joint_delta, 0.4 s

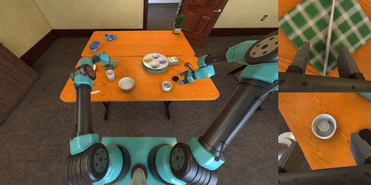R joints 19 34 98 39 45 64, 593 -346 158, 29 65 -70, 92 -40 0, 94. L joints 14 73 39 150 -34 15, 914 346 37, 52 13 -85, 24 -97 0, 56. Camera 42 0 750, 57 0 -82, 0 -100 0

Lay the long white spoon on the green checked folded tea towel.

L491453548489503517500
